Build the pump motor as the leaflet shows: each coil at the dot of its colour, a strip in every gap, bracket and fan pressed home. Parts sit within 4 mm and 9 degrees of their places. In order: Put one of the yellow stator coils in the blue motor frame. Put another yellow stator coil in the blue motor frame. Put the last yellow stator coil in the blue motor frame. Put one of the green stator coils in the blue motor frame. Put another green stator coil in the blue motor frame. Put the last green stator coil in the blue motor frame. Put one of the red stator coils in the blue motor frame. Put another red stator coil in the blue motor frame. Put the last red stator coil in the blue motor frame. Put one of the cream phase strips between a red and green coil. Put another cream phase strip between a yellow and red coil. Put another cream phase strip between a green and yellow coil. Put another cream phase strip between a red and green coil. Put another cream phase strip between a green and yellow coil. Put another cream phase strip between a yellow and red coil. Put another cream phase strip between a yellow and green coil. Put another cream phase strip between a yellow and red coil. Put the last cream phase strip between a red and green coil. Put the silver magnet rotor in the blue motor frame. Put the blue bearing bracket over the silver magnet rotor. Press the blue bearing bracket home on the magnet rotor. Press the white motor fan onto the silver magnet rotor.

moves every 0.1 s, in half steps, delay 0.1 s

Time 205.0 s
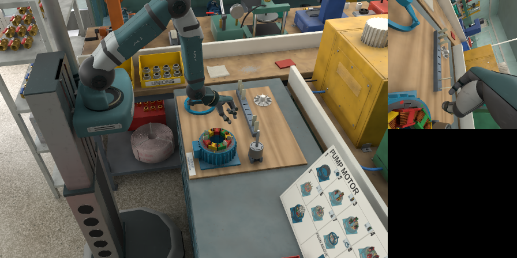C542 R534745531540588474564494576010t515529624i515566626m506543572e483612516

R535514634498476502500
R534514632498476500500
R534516632498478500500
R535516634498480500500
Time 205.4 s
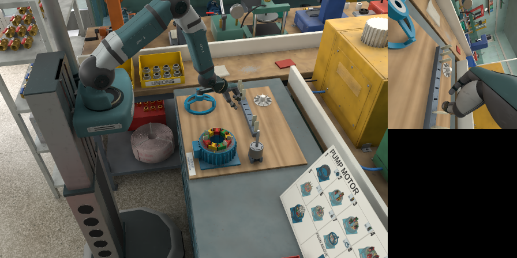C542 R542748559543588479550497587011t515529624i515566626m506544574e482618528

R534514630498482500500
R534512622498484500500
R526512604498486500500
R518508577498490500500
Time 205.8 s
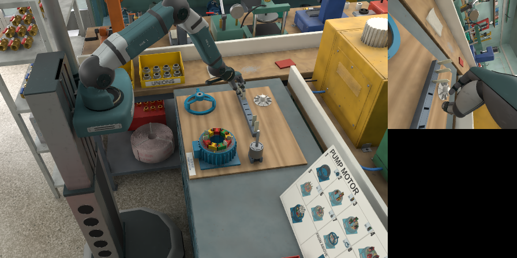C542 R551751586545588483537499593011t515529624i515566626m506544574e481629539

R510504547500494500500
R502502522
hold
hold
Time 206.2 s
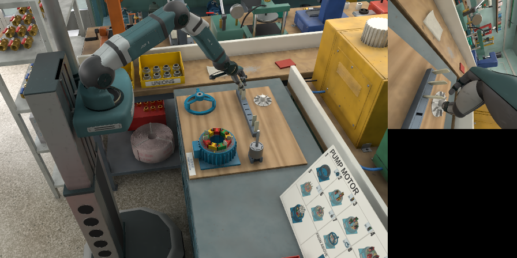C542 R553752597545588484533500595011t515529624i515566626m506544574e481635543

hold
hold
R502514500
R502528500
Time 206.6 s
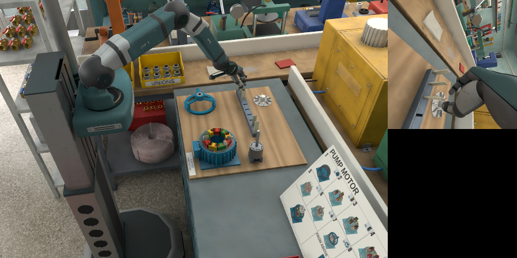C542 R553753597545588484533500595011t515529624i515566626m506544574e480636543

R502532500
R500526500
R500514500
hold
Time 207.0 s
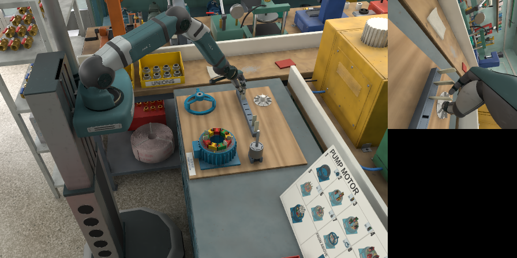C542 R554759597545588484533500595011t515529624i515566626m506544574e482641544

hold
Rt500503501i501495500
hold
Rt500504500i501494500
Rt500505500i500494500
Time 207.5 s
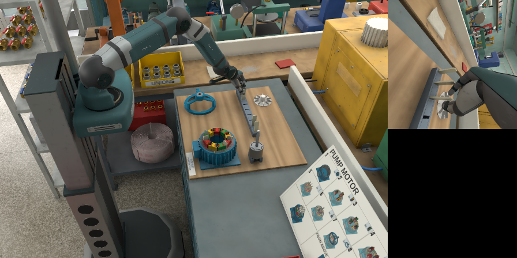C542 R554759597545588484533500595008t515530625i516562626m506544574e482641544

Rt500505500i500495500
Rt500505500i500494500
Rt500505500i501494500
Rt500505500i501494500
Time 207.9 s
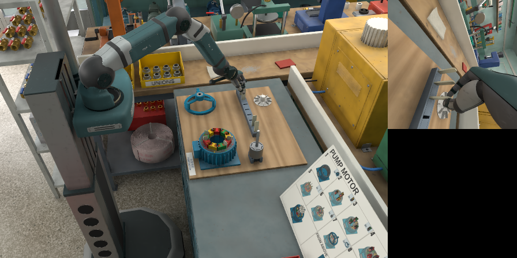C542 R554759597545588484533500595000t515536625i516556626m506544574e482641544

Rt500503499
R500502498t501507497i501493497m500500498
Rt501511496i501490496m500500497
Rt501511496m500500497
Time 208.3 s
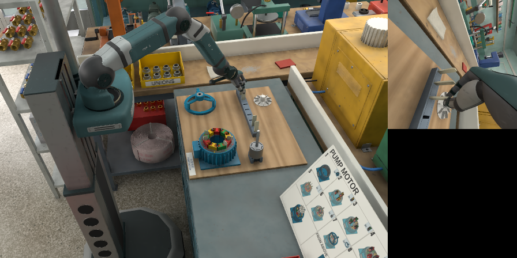C542 R554759597545588484533500595000t515537625i517553626m506544574e482641544

Rt502512496i502490496m500500497
Rm500500497
Rm500500497
Rm500500497
hold
R500496500m500500497
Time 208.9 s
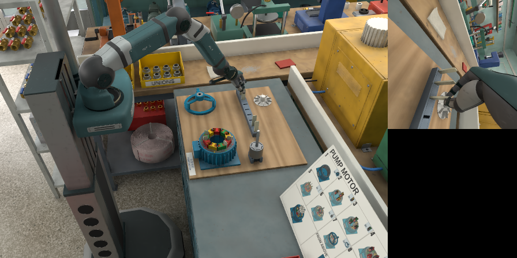C542 R554759597545588484533500595000t515538624i517553625m506544568e482641544

R500474500
R500450500m500500497
R500434498
R497428492500502500500
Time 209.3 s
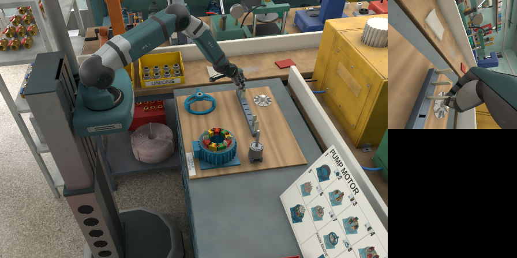C542 R554754597545588484533500595000t515538624i517553625m506544565e481637543

R494432470502508504500t501510497m500501499
R486440447504514506500
R478454422509520507500
R472466406511526509500
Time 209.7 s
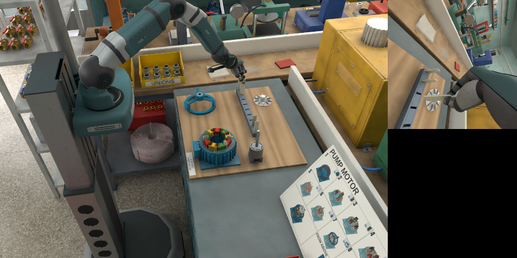C542 R552740591543589484537499593000t516539624i517553625m506545563e478623538

R469478392511530513500
R467486382513534513500
R464490376513536511500
R464492372513538511500
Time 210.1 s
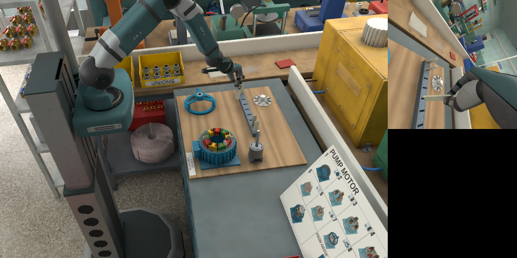C542 R544734570532593485557494582000t516539624i517553625m506545563e476610528

R464494368515540511500
R464494368515542511500
R464494368515544511500
R463494366517546509500
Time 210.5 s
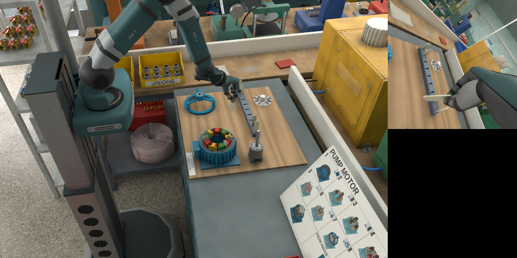C542 R535733543521597488578491562000t516539624i517553625m506545563e474602516

R463494366517548509500
R461496365517550507500
R461496365517552507500
R461496363516554505500
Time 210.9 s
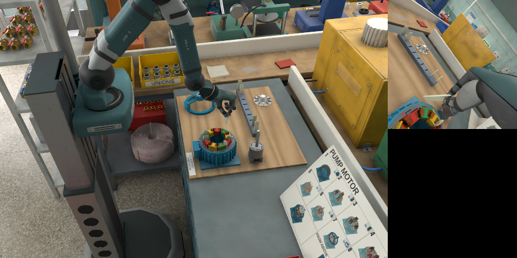C542 R526731517512599495595490530000t516539624i517553625m506545563e473596503

R459498367516554503500
R460502373514552503500
R462512395512544503500
R466526420508534501500
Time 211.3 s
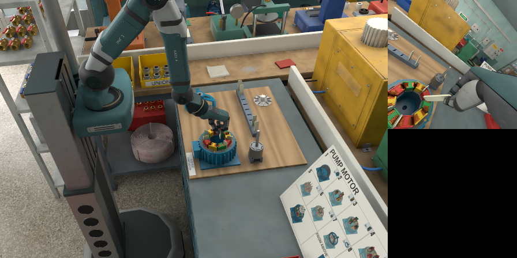C542 R518731494509600503599491494000t516539624i517553625m506545563e471594489

R472538454504520500500
R479542488
R489526515500496500500
R499504534498488500500
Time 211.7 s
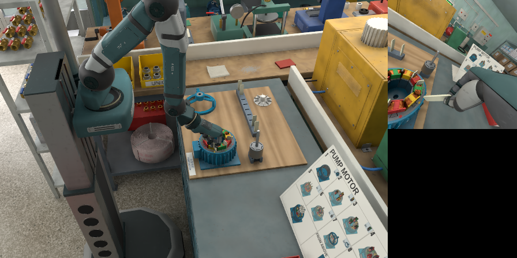C542 R511738482510599507596493474000t516539624i517553625m506545563e477600482

R504494546498486500500
R504494552500484500500
R504496550500486500500
R503496544500488500500
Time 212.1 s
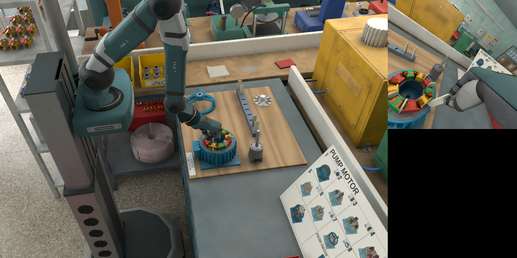C542 R511738490509599507598492484000t516539624i517553625m506545563e478600488

R502486526
R503476508
R504474502502500500500
R509478507
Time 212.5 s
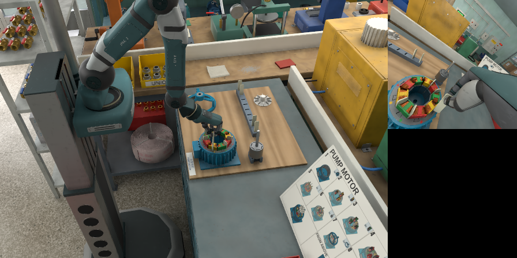C542 R512735496509599508599492489000t515539624i517553625m506545563e475597491

R515486515500496500500
R518494521500494500500
R511498515500496500500
R504500506
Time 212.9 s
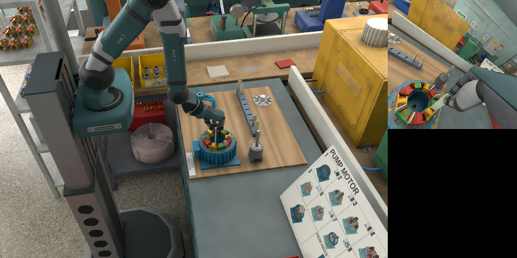C542 R515732498508599508599493491000t515539624i517553625m506545563e472595493

hold
hold
R503504490500502496500
R504508480498504494500
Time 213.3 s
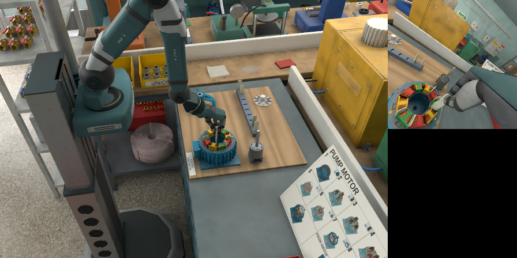C542 R515732499509599508599492492000t515539624i517553625m506545563e472595493

R503508482
R501506492
R500506500500500498500
R498510500
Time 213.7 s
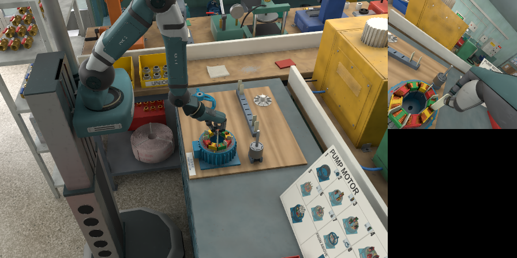C542 R516733496511599507599490490000t515539624i517553625m506545563e474597492

R500516500
R500518500
R500512500
hold
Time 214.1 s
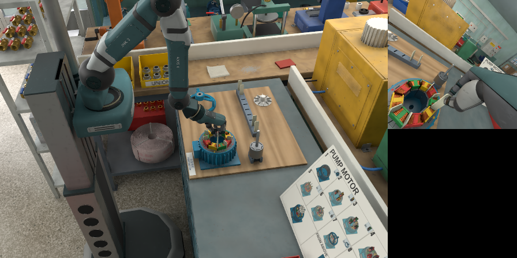C542 R516737496512599507599489490000t515539624i517553625m506545563e477600492

hold
hold
R500518502
R500536502
R502548502t503509497
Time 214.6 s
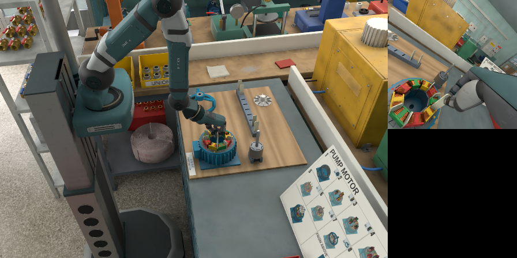C542 R516738496512599507599489490000t515539624i517553625m506545563e479601492

R502550500
R500544500
R498536500
R500522500
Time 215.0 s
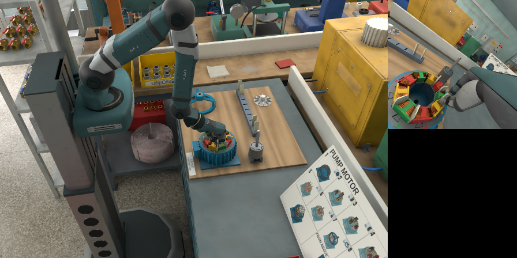C542 R516748496511599507599489490000t516539624i517553625m506545563e487612492

R500508500
hold
hold
Rt502507498i501492498
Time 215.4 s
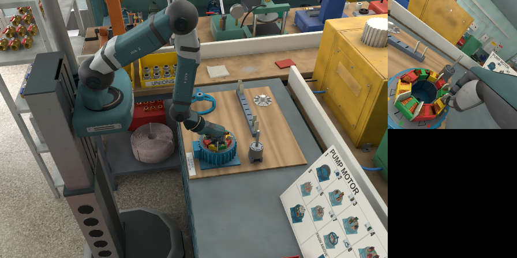C542 R516750496512599507599489490000t516539624i517553625m506545563e489614492

R500502500t500502499i500497499
R502482502498498500500t500499500i500501500
R505462510498496500500t500497500i500503499
R513458537496484500500t501496500i500505500
